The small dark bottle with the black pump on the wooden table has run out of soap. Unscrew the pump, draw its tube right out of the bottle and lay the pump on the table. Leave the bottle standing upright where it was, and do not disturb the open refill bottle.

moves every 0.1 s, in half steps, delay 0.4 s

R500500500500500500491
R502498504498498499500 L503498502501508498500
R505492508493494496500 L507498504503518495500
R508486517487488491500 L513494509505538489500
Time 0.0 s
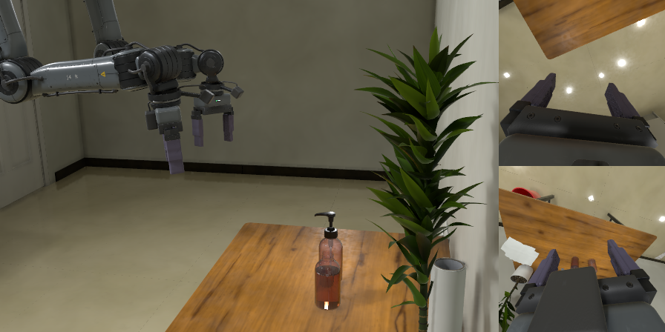C516 R458589562507600502480499598094e370544591 L473599653500600493427495432094e399543702

R512480526481484488500 L520490513506560483500
R519472536476478485500 L524488518509578479500
R524464544471470479500 L530488519512592474500
R524462548467464477500 L535486520515598474500
R525460550467462477500 L535484520516600472500
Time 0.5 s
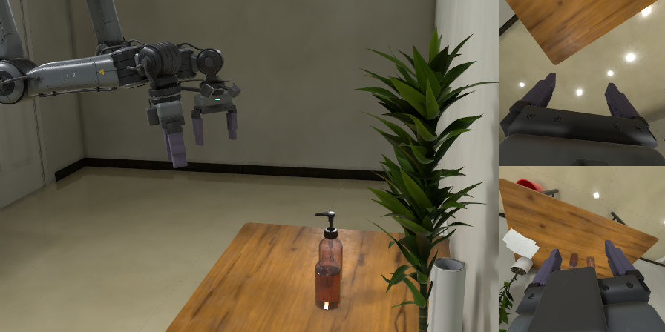C516 R459586565512599496473508596085e367544590 L475598654505600496413502450094e400543704

R530458550469458478500 L536482518517600470500
R530458553468454479500 L536482518519598470500
R529460552468452479500 L537482519522598469500e498498544
R528460549470450481500 L537482519524598470500e506496547
R530460553469446482500 L536482518528596468500e517492551
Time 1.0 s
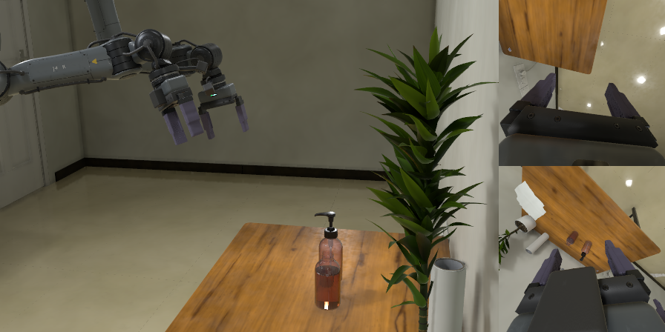C516 R466576578536590475451541577085e360542573 L484594660526596495411526538094e398545715

R534458555469440482500 L536482518532594466500e529486562
R534456555468436484500e530456457 L539480518536594466500e546474572
R533456559469434485500e518468471 L537480517539592466500
R533456559473434487500e506482483 L537482517540584464500
R531458558475434491500e502490489 L534486517542578465500
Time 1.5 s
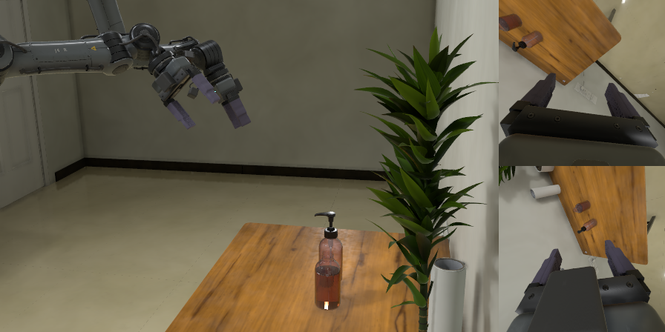C516 R473565592564572474434569530085e370528549 L494589665545588484489523597094e398544728

R531460556478436493500e512490493 L534484517545574463500
R530460553483440496500e524488496 L538482515548574459500
R527462551488444500500e538484503 L536484514553572458500
R527460551491446503500e553478506 L538484515557568456500
R528460549493448507500e566472512 L538484515559566452500
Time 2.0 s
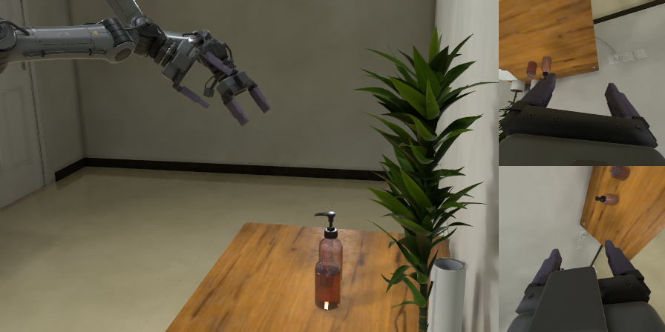C516 R482554608580560503444577470085e375520541 L504584670556579475565476572094e414533749

R528460549496452509500e575466517 L538482515563564450500
R526460548498454511500 L537482512564558448500
R526460545500458514500 L537482509565554447500
R522464540502464516500 L537482509569552444500
R518468535502470516500 L537480509572550444500
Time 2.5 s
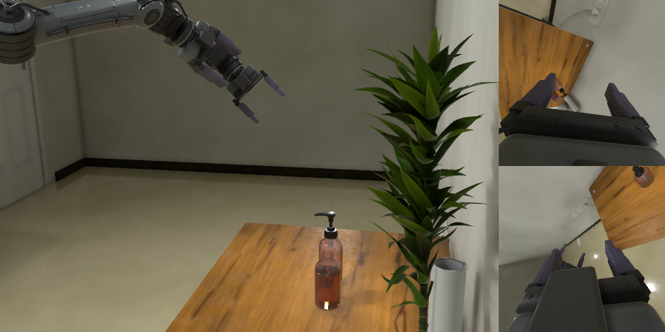C516 R489544623569563536467571438085e387515542 L515579674570566472568426495094e428518761

R512478526500478512500 L533482507573548442500
R508484517500486507500 L533482507574546441500
R503492509 L528484504569542444500
R502496504502498501500 L525486502561538449500
L521490501548528459500
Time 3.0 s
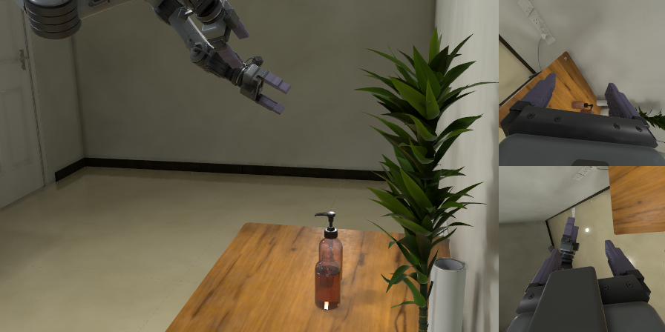C516 R495534634544570556481569430085e406504549 L525574677584545470507435424094e436510761

L513494501532518473500
L504496500519510486500
L502498501
hold
hold
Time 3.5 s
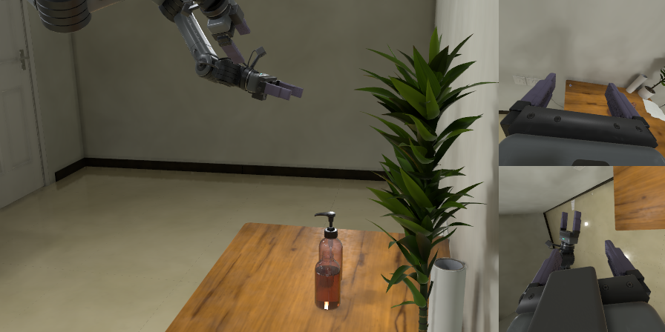C516 R495533636540570559483569429085e411502552 L532570678588524459459493409094e441507758

hold
B501497495
B504489481
B508478464
R500498493 B511469449
B512464440
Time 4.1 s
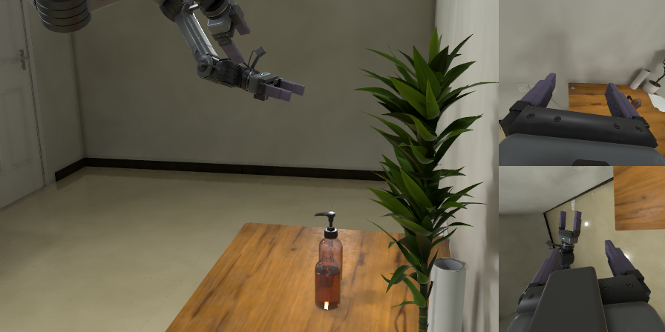C516 R495533636540570559483569429085e411502552 L532570678588523458457500410094e441507758

B512463438
B512465441
B510470450
B507478464
L500500504 B504489482
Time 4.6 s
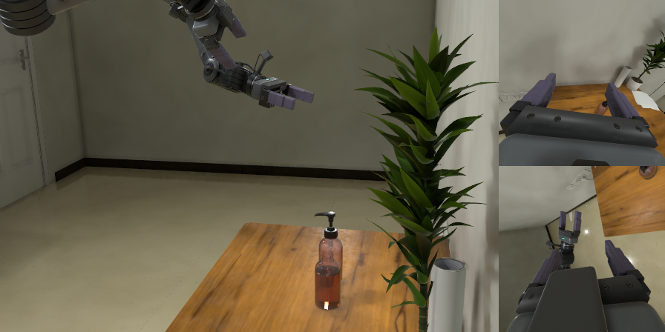C516 R491533602548570552473569432085e395502532 L534570638580523445444500417094e456507731

hold
hold
hold
hold
hold
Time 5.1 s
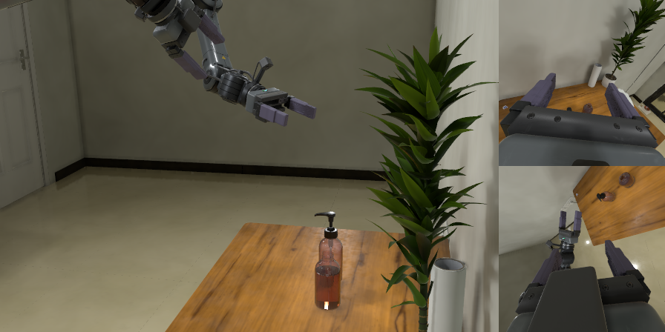C516 R479533565556571544462569438085e373502513 L528570594571523433431500427094e466507699

hold
hold
R500504500 L500504500
R500512500e500512500 L500512500e500512500
R500522500e500524500 L500522500e502522501
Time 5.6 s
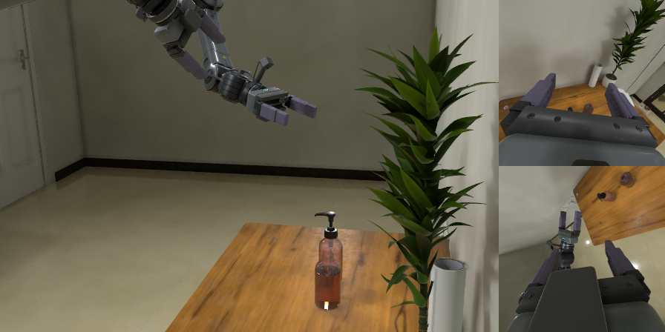C516 R480533567556570544462569438085e374502513 L529570595571523433431500427094e466507699

R500528500e500530500 L500530500e501530503
R500534500e500534500 L500534500e499536502
R500542500e500540500 L500542500e498540499
R499550502e497544501 L500548500e498544496
R500548500e497544501 L500548500e498544496
R500542500e500542500 L498542499e500540500
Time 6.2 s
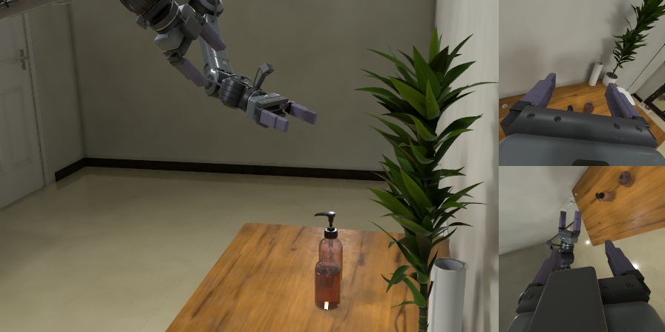C516 R480537567556570544462569438085e374506513 L529574595571523433431500427094e466511699

R500540500e500542500 L498542499e500542500
R500540500e500542500 L500540500e500542500
R500542500e500542500 L500540500e500540500
R500542500e500540500 L500542500e500540500
R500540500e500540500 L500540500e500540500
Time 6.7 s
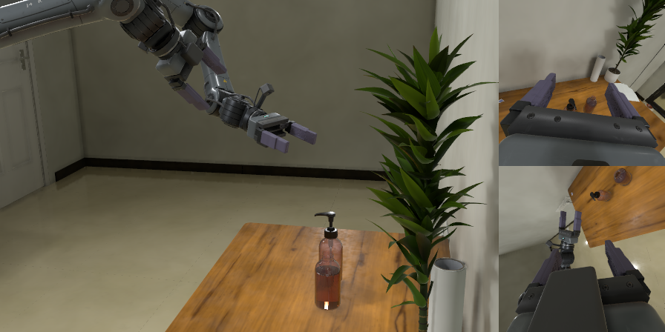C516 R480550567556570544462569438085e374518513 L528587595571523433431500427094e466523699

R500540500e500540500 L500540500e500540500
R500540500e500540500 L502538501e500540500
R500538500e500538500 L500538500e500538500
R500536500e500538500 L500538500e500538500
R500536500e500538500 L500538500e500538500
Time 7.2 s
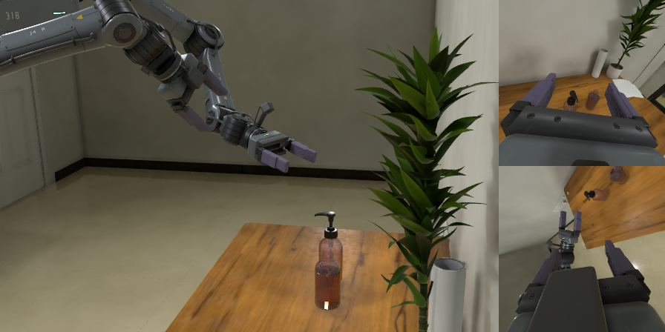C516 R480561567556570544462569438085e374529513 L528599595571523433431500427094e466535698

R500538500e500538500 L500538500e500538500
R500538500e500538500 L500538500e502538501
R500540500e500540500 L500540500e500540500
R500538500e500540500 L500538500e500540500
R500540500e500540500 L500540500e500540500
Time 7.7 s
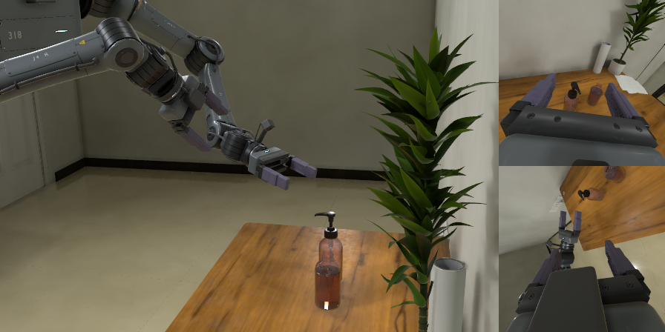C516 R480572567556570544462569438085e374540513 L529609595571523433431500427094e466545698

R500542500e500540500 L500542500e500540500
R500538500e500538500 L500538500e500540500
R500538500e500538500 L500536500e500538500
R500538500e500538500 L500538500e500538500
R500538500e500538500 L500538500e500538500
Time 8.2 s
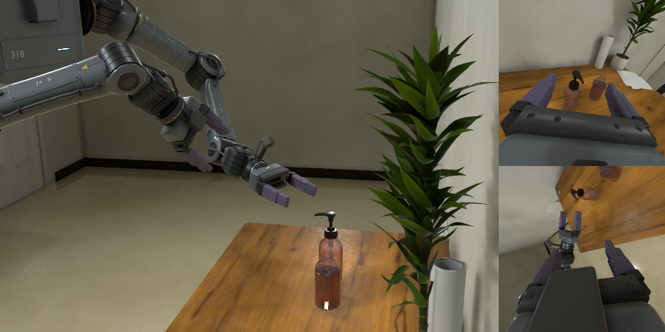C516 R480583567556570544462569438085e374551513 L529620595571523433431500427094e466556699

R500538500e500538500 L500538500e500538500
R500538500e500538500 L500538500e500538500
R500538500e500538500 L500538500e500538500
R500536500e500538500 L500536500e502538501
R500536500e501538498 L500536500e502538501
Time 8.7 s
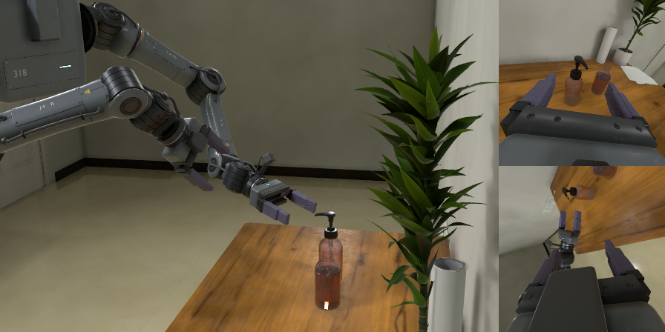C516 R480594567556570544462569438085e374562513 L529631595571523433431500427094e466567699

R500532500e501536498 L500534500e502536504
R500526500e503532499 L500526500e502532504
R500518500e503522499 L500518500e502522504
R500510500 L500510500
hold
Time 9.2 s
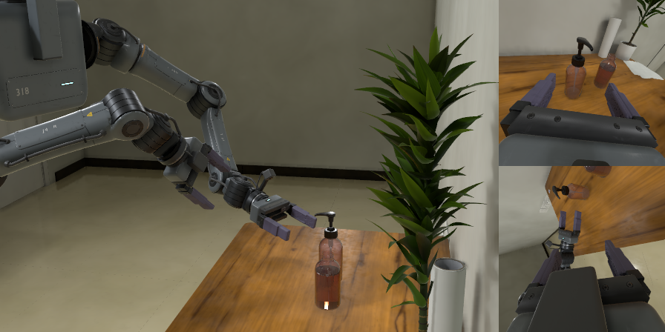C516 R480604567556570544462569438085e374572513 L529641595571523433431500427094e466578699

hold
hold
hold
hold
L511512498498500499500
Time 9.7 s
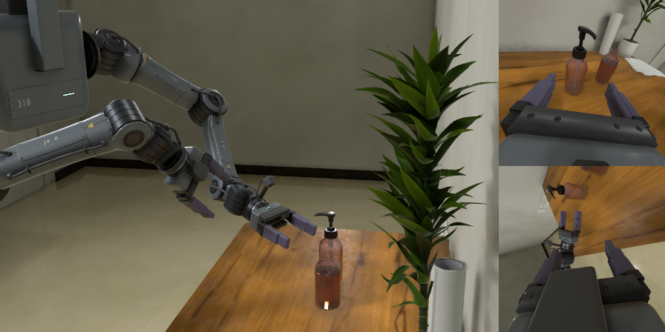C516 R480608567556570544462569438085e374577513 L528645595571523433431500427094e466583699

L523526494498498496500
L536536485496498495500
L546540477494498494500
L546530470
L543518463
L545512463
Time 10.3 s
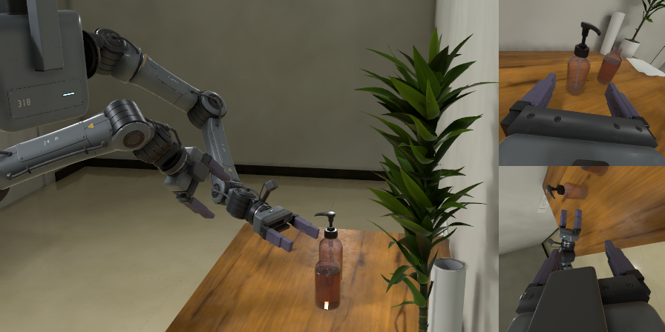C516 R480609567556570544462569438085e374577513 L531648595571521433432500427094e466585696

L543512463500500500460
L532508468500500500460
L521504478500498500460
L511502490500498500460
L503502499500500500460
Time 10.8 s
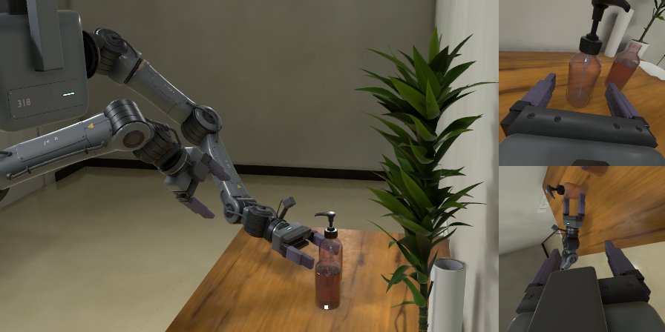C516 R480609567556570544462569438085e374577513 L543656586572518433432500427094e462592678

L501502503500500500460
L501500503502500501490
L500502500502500501490
L500500500500500500490
hold
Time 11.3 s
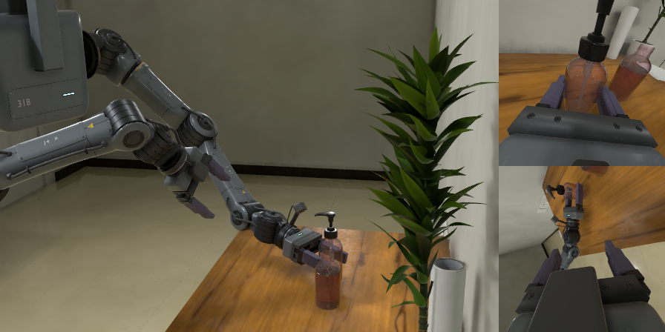C516 R480609567556570544462569438085e374577513 L549657581572517433432500427059e460594668

hold
hold
L499494502
L496488502501500498500
L492482502502502497500
R502500501500500500481 L483478504506504494500
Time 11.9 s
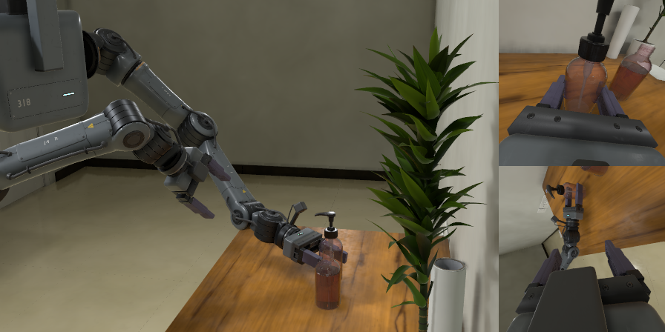C516 R480609567556570544462569438085e374577513 L549657581572518433432500426058e460594668

R503504502 L469476504515510488500
R507508504 L455480504522516484500
R511516509 L444486506527518480500
R516522512 L439492506530520476500
R518526516500498500500 L436492507531522475500
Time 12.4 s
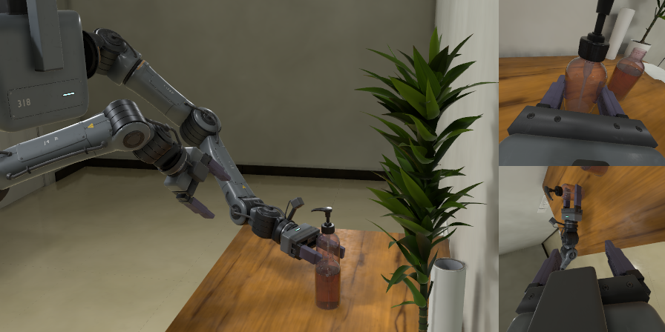C516 R480609567556570544462569438085e374577513 L546653582572518433431503427058e463591674

R522528517 L435492506532524476500
R522528517 L433492504533524474500
R521526516 L435492506532524473500e518462524
R518524516498498499500 L439494506528520478500
R517522514 L452494505524516482500
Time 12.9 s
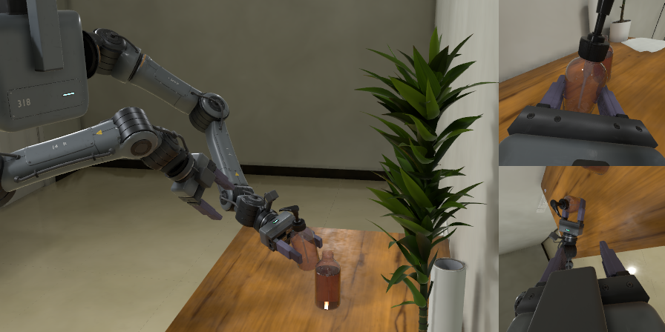C516 R483613569555570544463569438066e377579516 L531649583564522426424535445058e469583687

R513516509500500500500 L466498502518512488500
R507510504 L478498500510508492500
R503504502 L488498500505504496500
hold
hold
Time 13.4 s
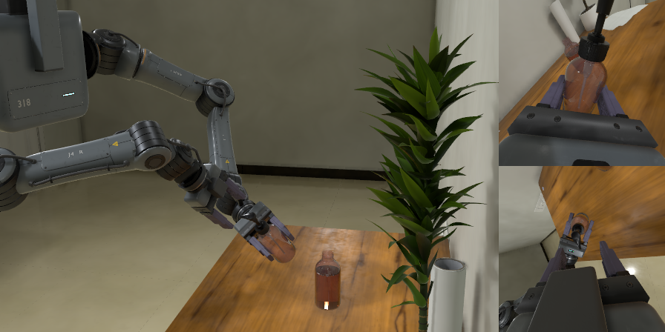C516 R489620574555570545464569437066e381581521 L514647585555531422427564474058e473574694

R500500500
hold
R503504502
R507512507
R516522512
R524534518
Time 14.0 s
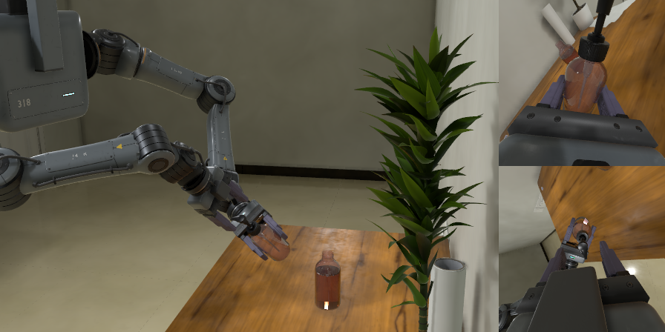C516 R490622575555571545463568437066e382581522 L511647585553533422429568480058e473572695

R530540524501500498495
R532542528
R527538525500500500460
R521526516500500500460
R512514508498500499460
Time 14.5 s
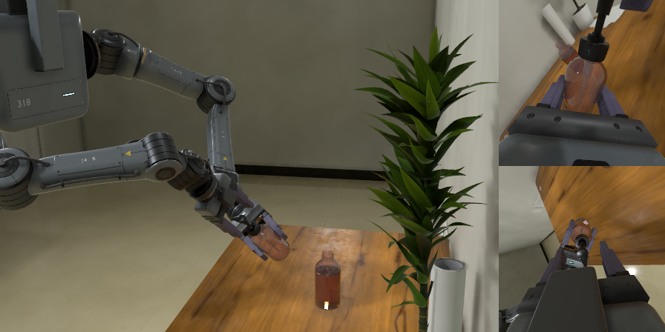C516 R494628578555570545464569437066e384582525 L511647585553533422429568480058e473573695

R503504502498500499460
R500500500500500500463
hold
R500500500
hold
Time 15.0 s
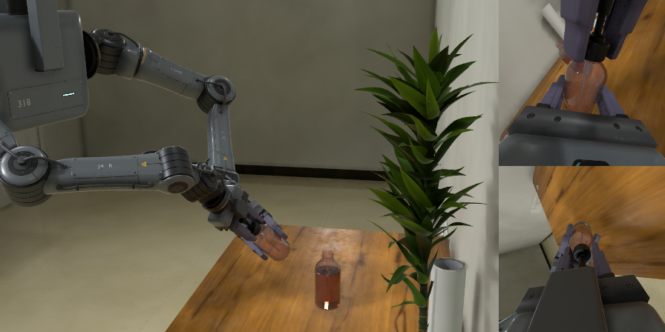C516 R500635583555570545464569437031e389583533 L511647585553533422429568480058e473573695

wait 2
R500500500474468481500
R500500500448436459500
R498500499439422451500e508458472
R498500499439422451500
R500498500439424451500
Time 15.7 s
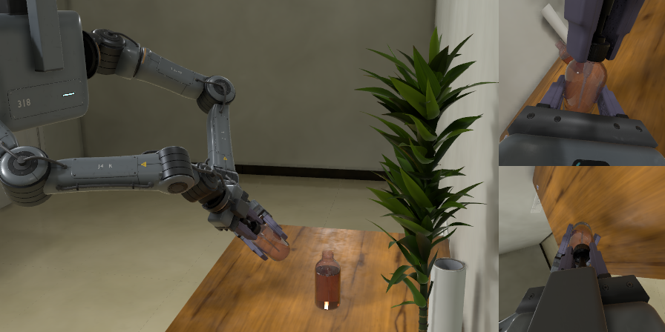C516 R500635583555570545467568434030e389583533 L511647585553533422429568480058e473572695

R500500500439424451500
R498500499439424451500
R498500499439424451500e516452486
R500500500438424453500
R500500500438424453500
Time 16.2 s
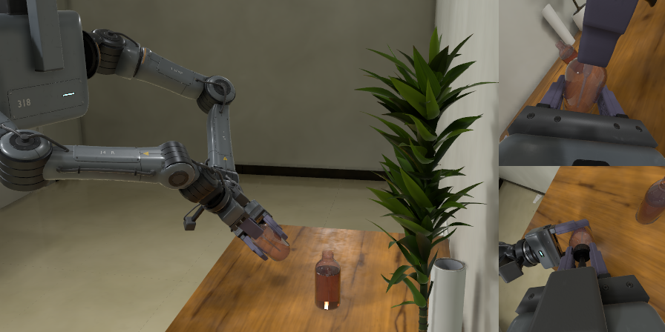C516 R500635583556570545549516414030e392573527 L511647585553533422429568480058e473573695

R500500500439424451500
R500500500439424451500 L500500500
R498500499439424451500
R500500500440424452500e515452507
R500500500440424452500
